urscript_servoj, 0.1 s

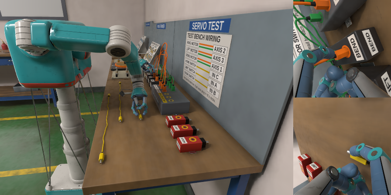R joints 89 20 -114 85 83 -92 33, 438 -208 861, 7 -69 -72, 65 58 -49, 0, tips 0 26 78, 25 0 124, 0 25 124, 16 0 92. L joints 52 71 -70 115 35 -33 97, 525 244 938, 67 -39 -64, -75 -39 -54, 0, tips 0 -26 79, 25 0 123, 0 -24 123, 15 0 93. Torso joints 485. Base. Camera 426 -950 1256, 5 92 -39, 100 -5 0
servoj([1.5606, 0.3571, -1.9810, 1.4807, 1.4498, -1.6103, 0.5798]) # right
rq_move(255) # right
set_thumb([0.000, 0.026, 0.078]) # right
set_index([0.025, 0.000, 0.124]) # right
set_middle([0.000, 0.025, 0.124]) # right
set_ring([0.016, 0.000, 0.092]) # right
servoj([0.9005, 1.2356, -1.2141, 2.0082, 0.6154, -0.5711, 1.6874]) # left
rq_move(255) # left
set_thumb([0.000, -0.026, 0.079]) # left
set_index([0.025, 0.000, 0.123]) # left
set_middle([0.000, -0.024, 0.123]) # left
set_ring([0.015, 0.000, 0.093]) # left
set_torso([0.485])
set_base([0.000, 0.000, 0.0000])

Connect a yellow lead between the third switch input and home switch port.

set_thumb([0.000, 0.023, 0.084]) # right
set_ring([0.020, 0.000, 0.081]) # right
servoj([0.9092, 1.2064, -1.2031, 2.0447, 0.6048, -0.6283, 1.7004]) # left
set_thumb([0.000, -0.023, 0.085]) # left
set_index([0.025, 0.000, 0.124]) # left
set_middle([0.000, -0.024, 0.124]) # left
set_ring([0.019, 0.000, 0.085]) # left
